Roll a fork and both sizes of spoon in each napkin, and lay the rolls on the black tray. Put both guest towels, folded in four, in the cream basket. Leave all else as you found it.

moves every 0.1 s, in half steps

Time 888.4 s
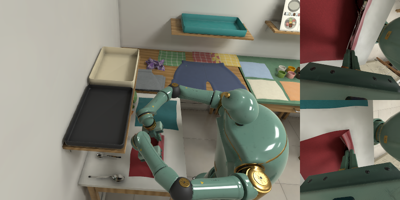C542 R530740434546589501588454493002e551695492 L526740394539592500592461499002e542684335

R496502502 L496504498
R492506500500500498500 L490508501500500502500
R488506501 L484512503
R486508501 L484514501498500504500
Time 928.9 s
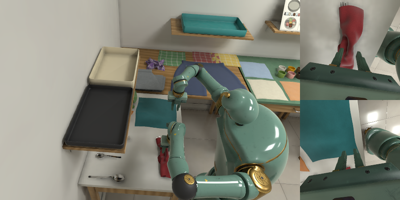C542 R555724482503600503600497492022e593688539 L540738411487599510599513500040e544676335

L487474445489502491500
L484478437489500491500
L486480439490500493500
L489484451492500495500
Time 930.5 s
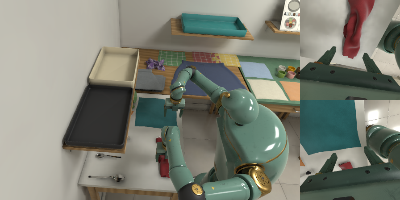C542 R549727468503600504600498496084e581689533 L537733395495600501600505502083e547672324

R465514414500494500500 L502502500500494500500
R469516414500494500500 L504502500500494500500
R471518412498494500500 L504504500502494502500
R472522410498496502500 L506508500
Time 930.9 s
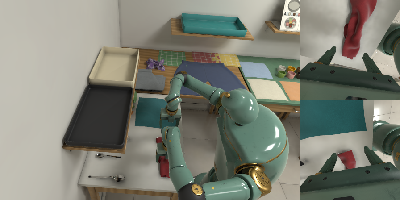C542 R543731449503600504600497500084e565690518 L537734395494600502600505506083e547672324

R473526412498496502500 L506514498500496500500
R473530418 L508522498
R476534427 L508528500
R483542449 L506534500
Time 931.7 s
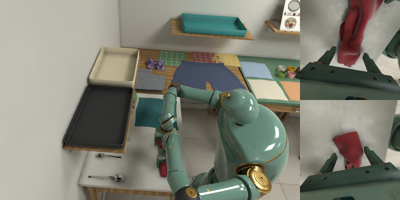C542 R536747430502600504600498501084e554700499 L539747395495600501600505507083e545679325

R500522502 L502522500
R500514502 L500514500
R500508500 L502508502
hold
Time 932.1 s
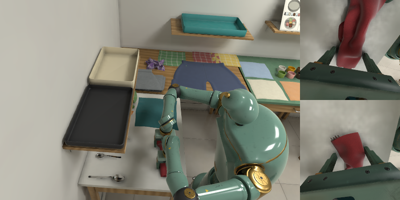C542 R536750431503600504600497501084e554702499 L539750395495600501600505507083e545682325

R502500500 L500500500
hold
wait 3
R498498500500500500494 L502500500500500500494
L500500498
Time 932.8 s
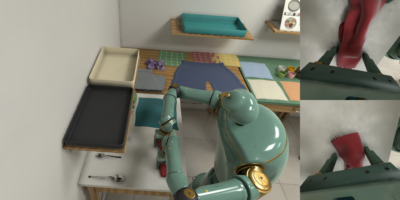C542 R536750431503600504600497501079e554702500 L539750395495600501600505507077e545682325

R498498500500500500494 L500498498500500500494
R498500500 L498498500
R498500500500500500494 L500498502500500500494
hold
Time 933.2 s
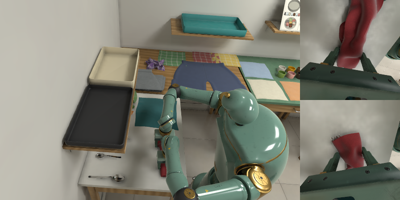C542 R535750431503600504600497501067e554702499 L538750395495600501600505507065e545682325

R502498500500500502494 L502500500500500500494
hold
R502498500500500500494 L500498500500500500494
L500498500
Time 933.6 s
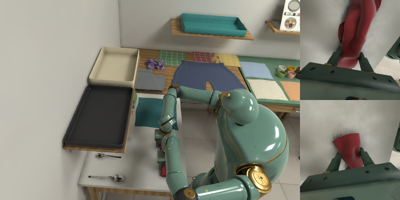C542 R535750431502600504600498502056e554702499 L538750395495600501600505507053e545682325

R500498500500500500494 L500498500500500500494
hold
R502500500500500500494 L502500500500500500494
hold
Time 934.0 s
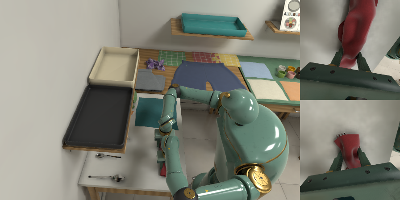C542 R535750431502600504600498502044e554702499 L538750395495600501600505507041e545682325

R502500500500500500494 L502500500500500500494
hold
R500498500500500500494 L500498500500500502494
hold
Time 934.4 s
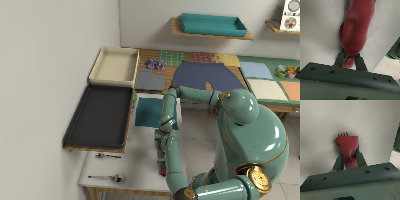C542 R535750431502600504600498502032e554702499 L538750395495600501600505507030e545682325

R500498500500500500494 L502498500500500500494
hold
R502500500500502500494 L504500500500500498494
hold
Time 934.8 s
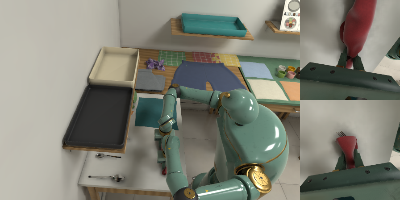C542 R535750431502600504600498501021e554702499 L538750395494600501600506507018e545682325

R502500500500500500494 L502498500500500498494
L502498500
R502500498500500500494 L500498500500500500495
hold
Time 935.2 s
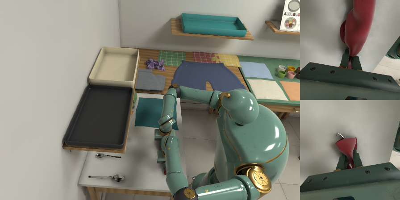C542 R535750431502600504600498501018e554702499 L538750395495600501600505507009e545682325

L500500502500500500497
hold
R502500500500500500494
L500498502502498502500
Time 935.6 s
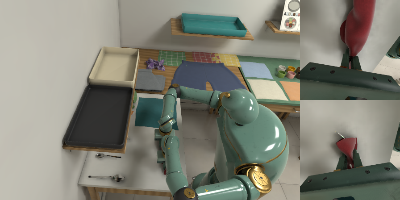C542 R535750431502600504600498501017e554702499 L538750395495600501600505506007e545682325

L500498502502498502497
hold
hold
R502496498 L498494500
R502492496 L498488500
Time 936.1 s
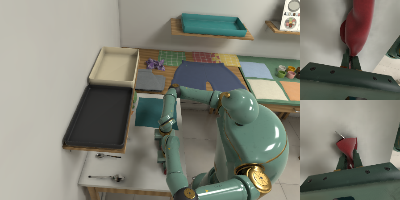C542 R535750431502600504600498501017e554702499 L539750395495600501600505506006e545682325

R502484498 L496480500502500500500
R504476500500502498500 L496474500
R506472500500504498500 L494470500500500502500
R504470498500504500504 L494470500500502502500
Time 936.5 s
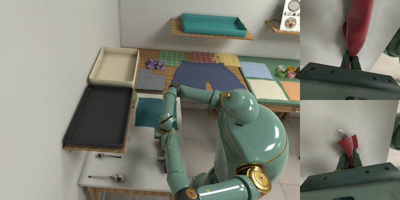C542 R535746431503600503600497499016e554700499 L538745394495600501600505504006e546679324

R502464498500502500500 L492466500
R500460498500502500500 L488462499502500502500
R498456500500502498500 L486456499502502502500
R496454500500504498500 L484454499
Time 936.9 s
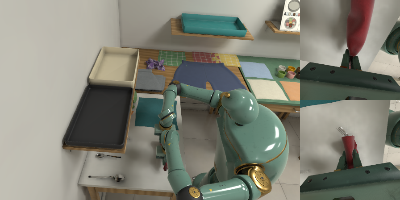C542 R534739431502600503600498496016e553695499 L536739394495600502600505501006e547675324

R494452502500504500500 L482452497500502500500
R494454502500504500500 L482454497
R498464502 L486464497500500502500
R500476502 L488476497
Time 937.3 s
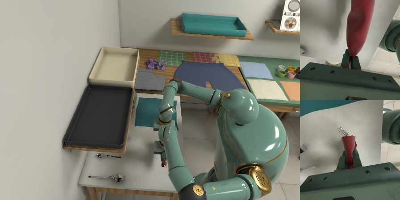C542 R533729431503600503600497493016e553689498 L533729394495600502600505498006e548671324

L492486496500498500500
R504494502
hold
hold
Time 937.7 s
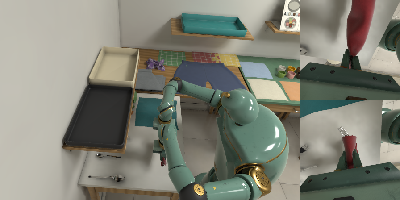C542 R532728431503600503600498493016e553688498 L532727394495600502600505497006e548670324

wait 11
R500504502 L492504498
R496510502 L486510497
R490516503 L480518497
R484520503 L474522498
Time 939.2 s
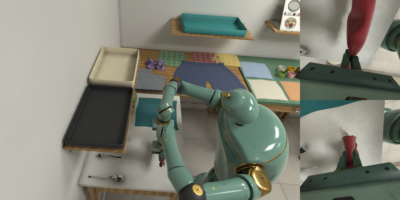C542 R531730431503600503600497492016e553690498 L531729394495600502600505497006e547672324

R478524503 L468526496
R478524505 L468528494498496504500
R488524505502498504500 L478526493498494506500
R500522504500498508500 L492522495501494510500
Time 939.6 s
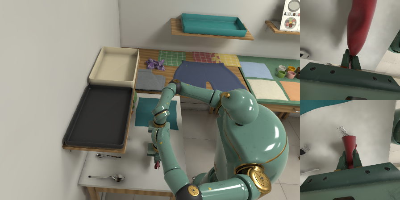C542 R526736431502600504600498492016e552692497 L525735394494600502600506497006e546676325

R510520503501498512500 L504520494501496512500
R516518503501498512500 L510522493499496514500
R516520503503498512500 L512522495499496514500
R514520501501498512500 L512520495501496514500
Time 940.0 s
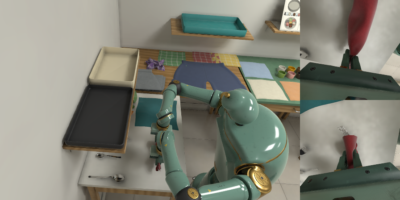C542 R528740431493600504599507493016e553695499 L527740394485599502599515497006e546678324

R514518501501500512500 L510516495501496512500
R516518501501500512500 L510514495501496512500
R516518501501498510500 L510514495501496512500
R516518501503498510500 L510512495501496512500
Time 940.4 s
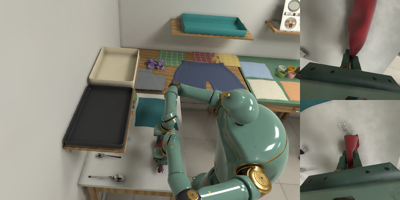C542 R530744431485599504598516493016e554698501 L530744394477597503597523498006e546679322

R516516503503498510500 L508512496501496510500
R516514503501498510500 L508512496501498510500
R516512503500500506500 L506510498500496508500
R512508503502500504500 L504506498500496506500
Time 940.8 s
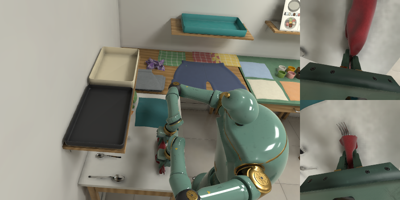C542 R533747431478597504597522492016e555700501 L532747394470595503595530498006e546680322

R508504504502498502500
hold
hold
R504502502502498500540 L496498496500496502540
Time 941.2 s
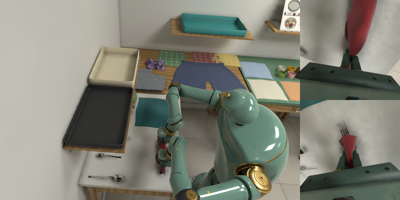C542 R533748431477597504597524493016e555700502 L532747394469595503595531498006e546680323

R504502502502498500540 L496498496500496502540
R504500502500498500540 L500498498500496500538
R502498502500500498540 L502498500
R502498500500500500539
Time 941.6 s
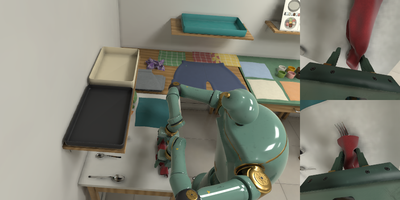C542 R534748432477597505597523493052e555700502 L532747393469595502595531499056e546680323

hold
hold
hold
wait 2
R502492500500500498500 L504494498
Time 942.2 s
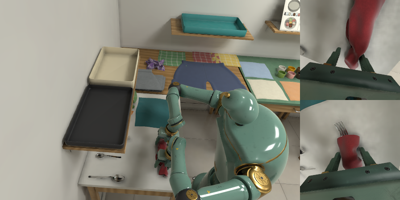C542 R534748431477597505597523493060e555700502 L532747393469595502595531500056e546680323

R506486500500500496500 L506488498500500498500
R508476500500500494500 L510478497500502494500
R508468500500500492500 L510472497500502492500
R508462500500500492500 L510468497500500492500
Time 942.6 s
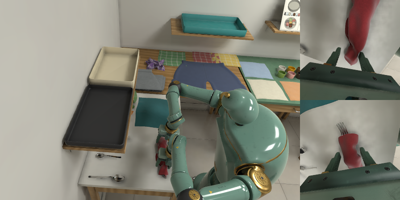C542 R535744431481598505598519493060e554698501 L533743393472596503596528499056e547677322

R510464501500500492500 L510470495500500492500
R507470514499500490500 L508472494499500490500
R504476528499500488500 L503476490499500488500
R501482544499500486500 L497482482499500486500
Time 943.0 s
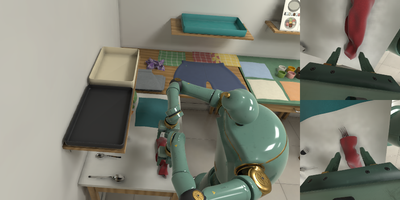C542 R536737434488599504599512493060e555694504 L535737391479598502598521499056e548674320

R501486552499500486500 L495488476499500484500
R499490556499500484500 L494488474499500484500
R495492554499500484500 L495486476499500484500
R497492544499500488500 L495486482499500488500
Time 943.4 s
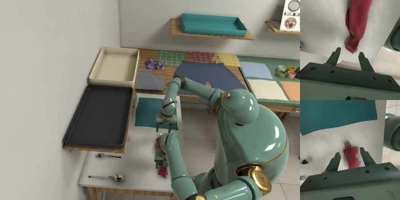C542 R535735447500600503600500493060e561693512 L533734386492600502600508499056e550674316

R500494532502502492500 L495490488500500492500
R501496516
hold
R500498500500500500500
L502498500
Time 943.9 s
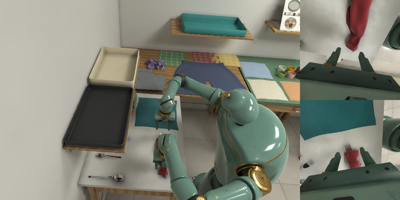C542 R535734450503600503600497493060e562692515 L532733385495600502600505499056e550674315

R502500502498500500460 L502498500500500500508
R500502506494500500460 L502502500
R497506510488500501460 L504506500
R495512514478500501480 L506510500
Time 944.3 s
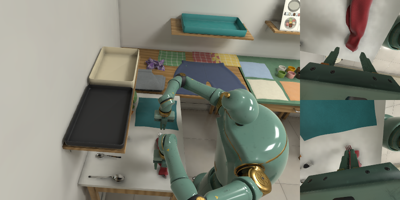C542 R535735451503600499600497493001e564694517 L533734385495600502600505498064e550674315

R497516518470500502500 L506512502
R497520522466500502500 L506514502
R495520522464500502500 L506514500
R495524520468500504500 L506514500
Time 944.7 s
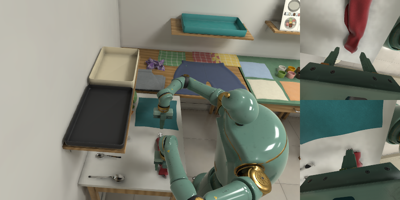C542 R534739455502598479600496494000e575703527 L533737385495600502600505499064e550676315

R497528516472500504500 L504516500
R497532510476500501500 L504518500
R496532506478500501500 L506518500
R498526500482500501500 L506518502
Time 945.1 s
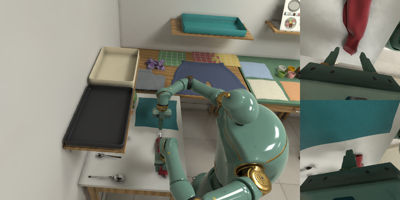C542 R532746458501591458600496495000e584710532 L534741385495600502600505498064e549678315

R500518496488500501500 L502518502
R499510488 L500518500
R501506482 L500516500
R501502480 L500514500
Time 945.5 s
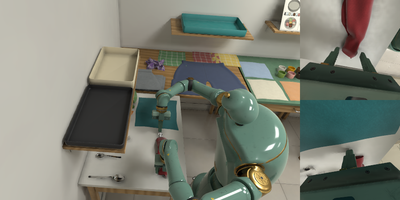C542 R532749457501588453600496495000e585713532 L534744385495600502600505499064e549681315

R501500480 L500510500
R501498482 L500508500
R501498482 L500506500
R501498484 L500504500
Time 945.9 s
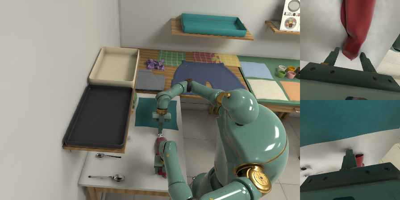C542 R532749452501588453600496495000e582714530 L534747385495600502600505498064e548682316

R501498484 L502504500
R503500484 L502504500
R505500482 L502504498
R505500482 L500504498
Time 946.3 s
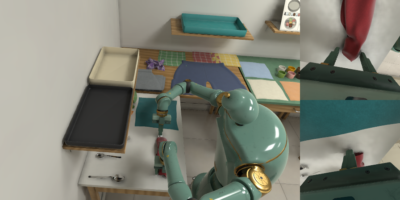C542 R532749449501588453600496495000e580715529 L534748385495600502600505498064e548683316

R503500482 L500504500
R501498482 L500504500
R501498482 L502502500
R501498482 L502502498
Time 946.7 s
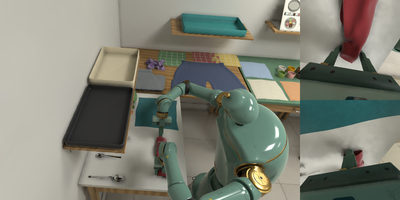C542 R533749445501588453600496495000e578716527 L534749385495600502600505498064e548683315

R501498484 L502504498
R501498486
R501498490
hold
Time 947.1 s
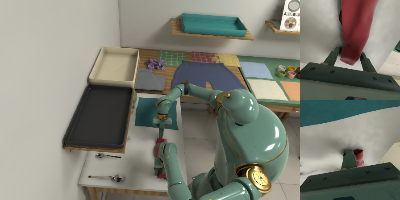C542 R533749442501588453600496495000e576716525 L534750385495600502600505499064e548684315

hold
hold
L500500500
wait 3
R502498502
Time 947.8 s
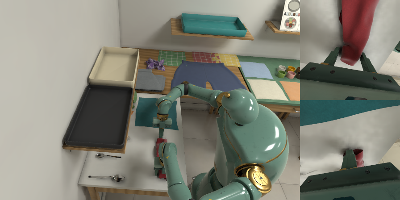C542 R533749442501588453600496495000e576716525 L534750385495600502600505499064e548684315

R502498508504500500500
R503496516506500500500
R503494520508500500500
R503494518508500500500
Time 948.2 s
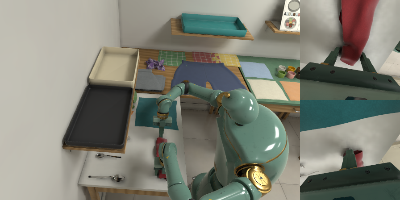C542 R533748445501590457600496494000e576715526 L534750385495600502600505498064e548684315

R503496512506500500500
hold
hold
hold
R502500500506500500540
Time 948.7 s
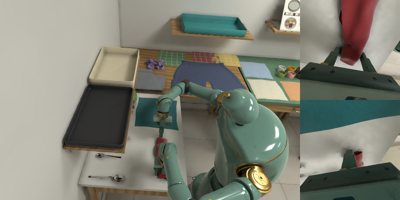C542 R533748446501591459600496494000e576713526 L534750385495600502600505499064e548684315

R502500500512500499540 L502498500
R502500500522500501540
R504500502530500500540 L502498498
R504500500532500498534 L502496496
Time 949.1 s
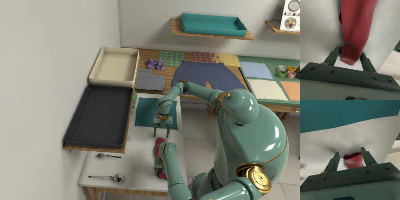C542 R534748446501596473600497494078e571710523 L534750385495600502600505499064e548684315

R502500500530502498500 L504496496
R502502496526500498500 L504498496
R501504490522500499500 L502500496
R501504484520500499500 L502500494
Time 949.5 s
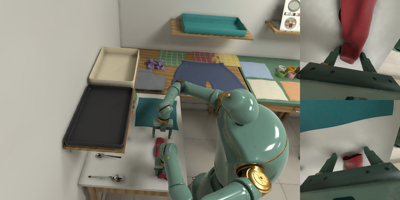C542 R534749445502600492600497493083e564704516 L535749384495600502600505498064e549684314

R503504482516500499500 L502500494
R503504480514500501500 L502500494
R501506480510500499500 L500500496
R499504480506500500500 L500500496
